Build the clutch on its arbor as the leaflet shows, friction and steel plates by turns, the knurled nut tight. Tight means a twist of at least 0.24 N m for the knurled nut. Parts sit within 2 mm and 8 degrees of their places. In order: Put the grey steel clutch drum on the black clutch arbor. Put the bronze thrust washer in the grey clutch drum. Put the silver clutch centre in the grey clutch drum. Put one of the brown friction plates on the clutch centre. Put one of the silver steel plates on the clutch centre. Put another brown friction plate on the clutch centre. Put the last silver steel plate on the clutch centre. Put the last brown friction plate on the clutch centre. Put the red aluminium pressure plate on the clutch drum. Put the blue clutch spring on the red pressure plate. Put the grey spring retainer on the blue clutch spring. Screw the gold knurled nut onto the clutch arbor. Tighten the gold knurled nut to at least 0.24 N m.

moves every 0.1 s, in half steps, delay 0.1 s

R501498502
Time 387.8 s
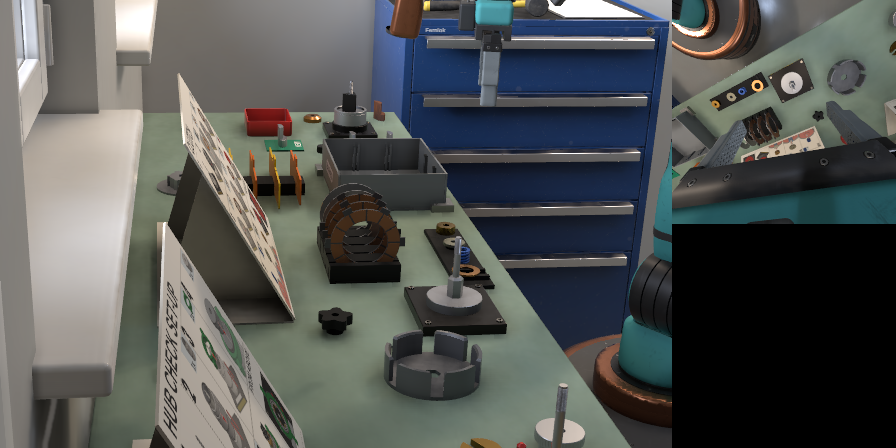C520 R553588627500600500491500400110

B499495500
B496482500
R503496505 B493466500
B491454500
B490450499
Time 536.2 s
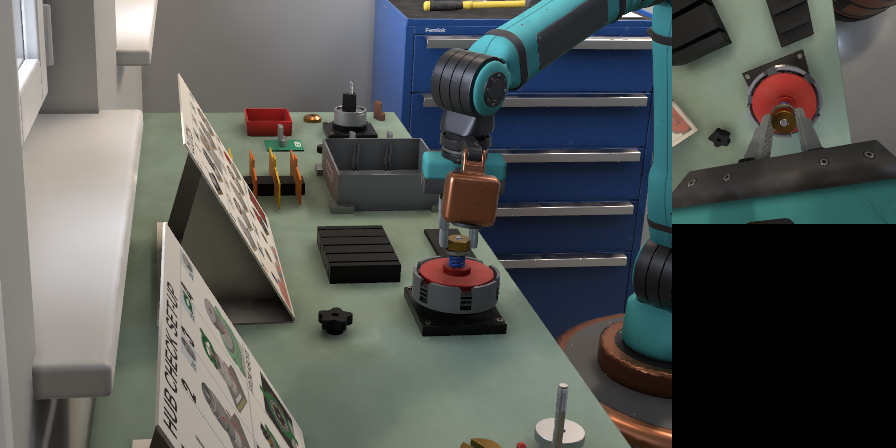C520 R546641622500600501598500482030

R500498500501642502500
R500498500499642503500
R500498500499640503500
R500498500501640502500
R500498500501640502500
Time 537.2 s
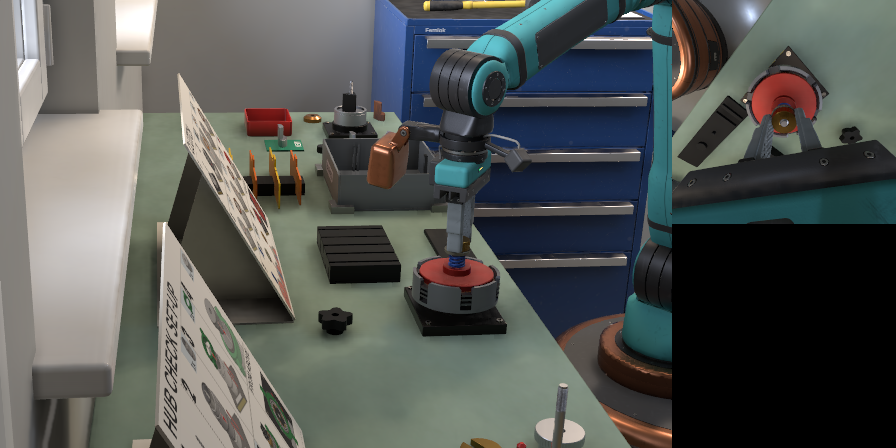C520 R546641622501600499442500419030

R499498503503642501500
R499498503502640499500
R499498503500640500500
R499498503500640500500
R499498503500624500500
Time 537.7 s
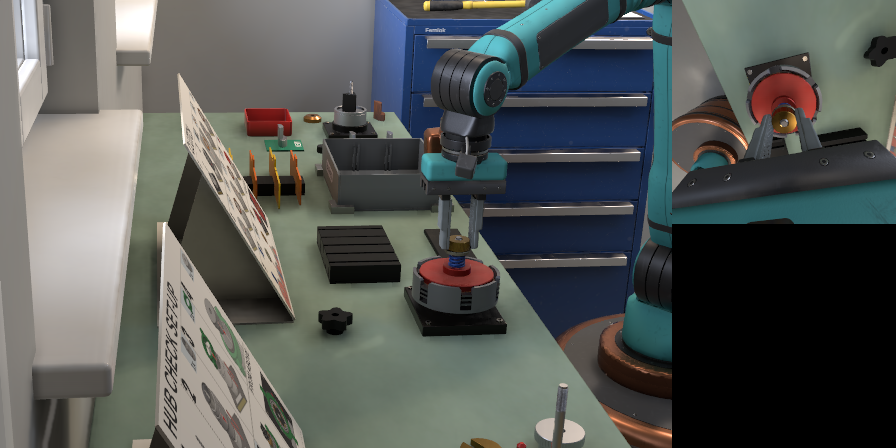C520 R546641622500600499400500506030

R501498502500582500500
R502496503500542500500
hold
hold
hold
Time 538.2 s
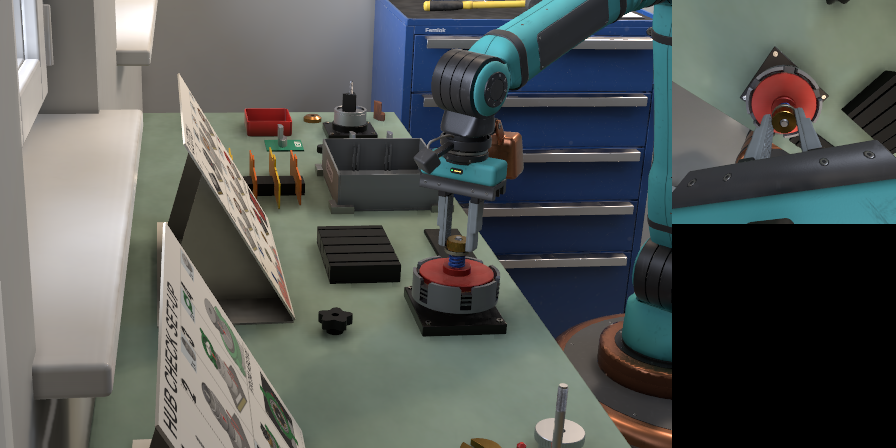C520 R546641622500600499414500551030

R502496503500498500511
hold
hold
hold
R500498500500498500500
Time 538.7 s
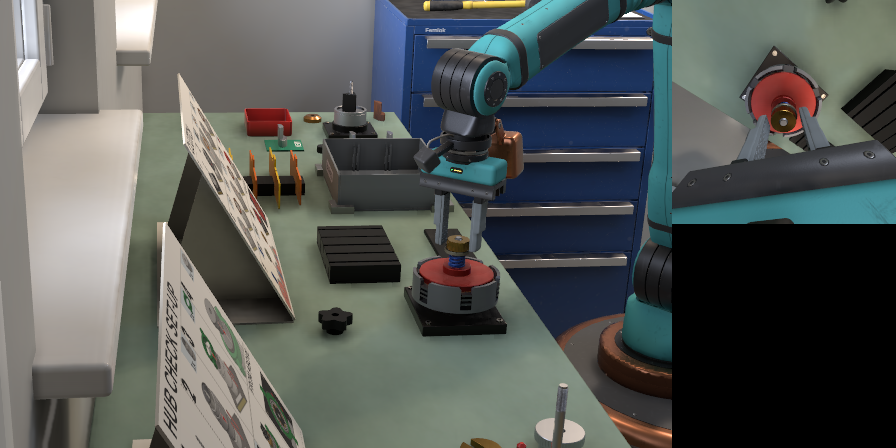C520 R546641622500600499413500550041

R501498502500464500500
R501498502500420500500
R503498501500382500500
R503496501500364500500
R503496501500358500500
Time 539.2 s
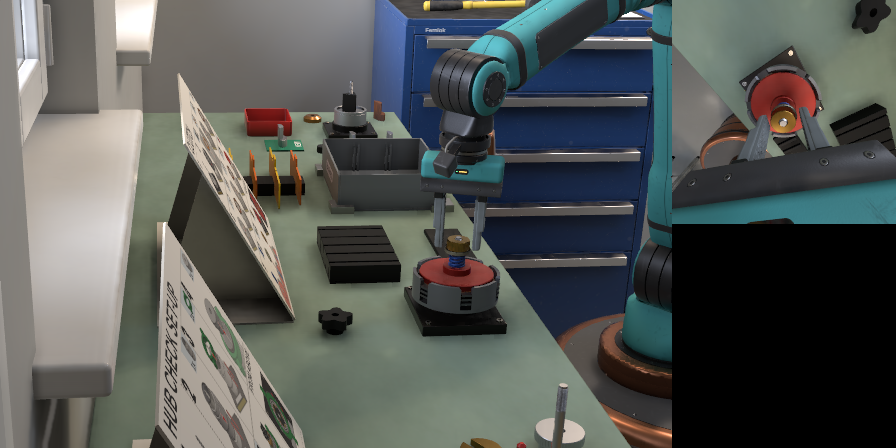C520 R546641622500600499400500498041

R504496502500358500500
R502498503500358500500
R502498503500358500500
R502498503498358501500
R502496503498358501500
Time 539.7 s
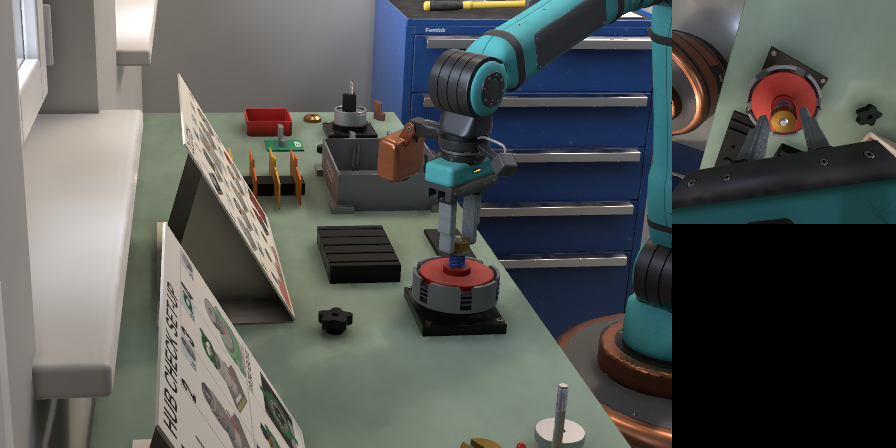C520 R546641622501600500449501414041

R504496502498358501500
R501496502500358500500
R501498502500358500500
R501498502500358500500
R502498503498358501500
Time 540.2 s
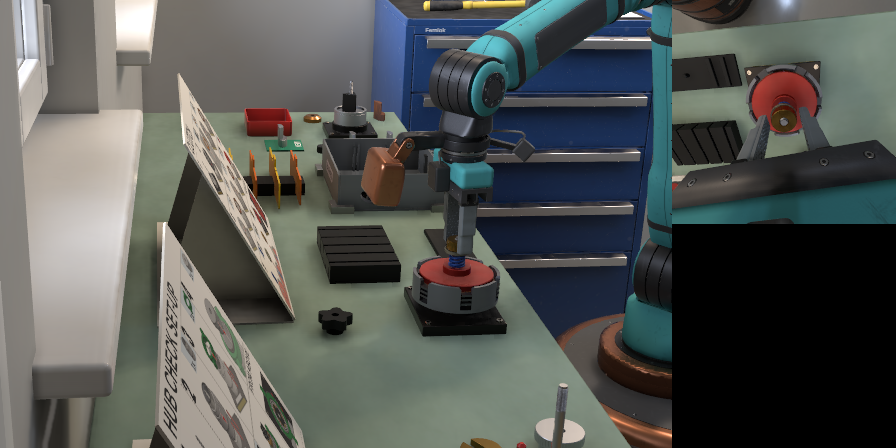C520 R546641622501600501547501412041

R502496503498358501500
R501496502499358498500
R501496502500360500500
R501498502500394500500
R501498502500438500460
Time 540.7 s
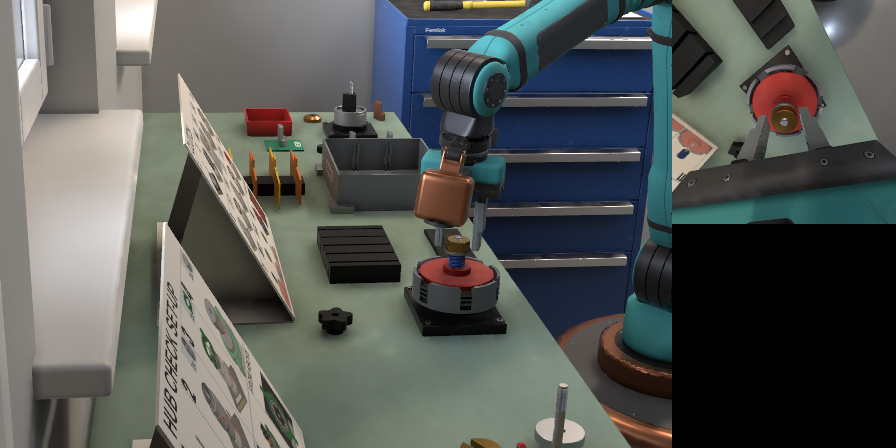C520 R546641622500600501599500489041

hold
hold
hold
R501496502500504500500
R501496502500538500500
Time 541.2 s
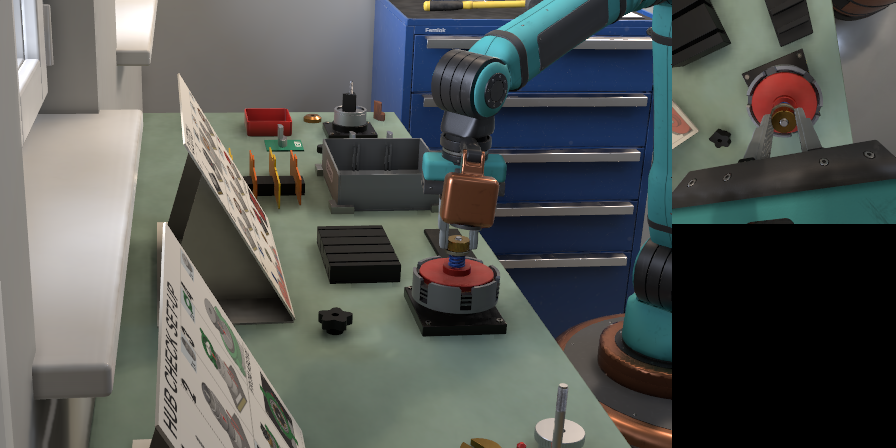C520 R546641622500600501600500500030

R501496502500584500500
R501496502500622500500
R501496502498640501500
R501496502498646501500
R501496502498646501500
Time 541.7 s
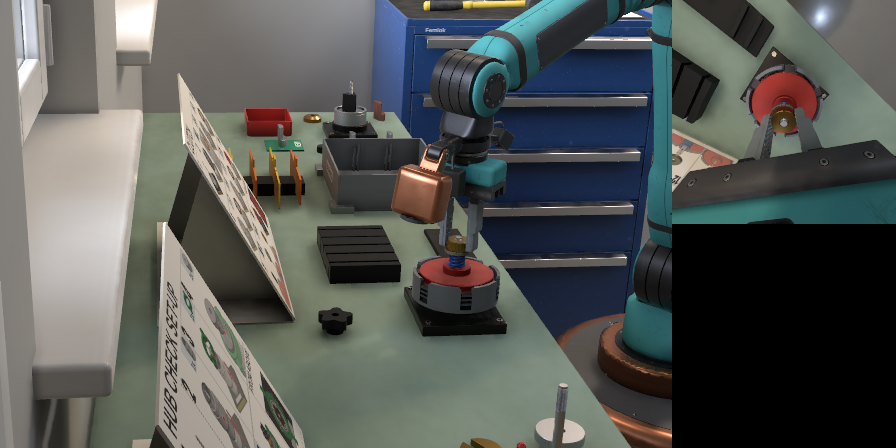C520 R546641622501600501573500431030

R501496502500648500500
R501496502500648500500
R501496502500648500500
R501496502501646502500
R501496502501646502500
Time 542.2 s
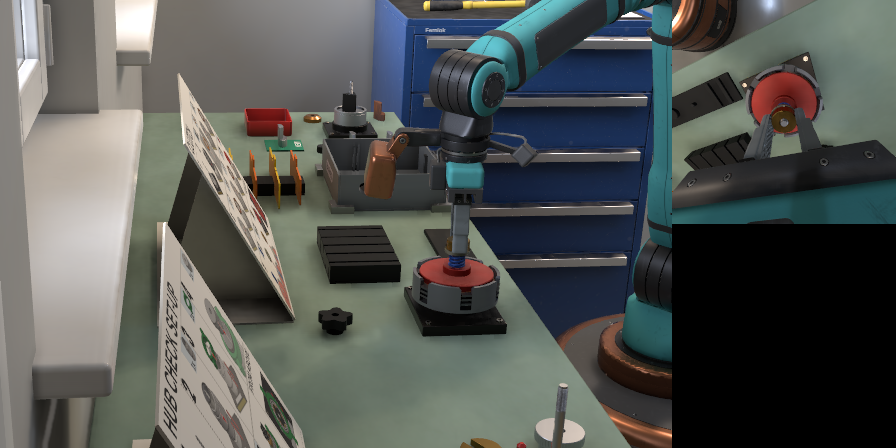C520 R546642622501600500478500403030

R501496502501648502500
R501496502501640502500
R501496502501620502500
R501496502501598502500
R501496502500584500500
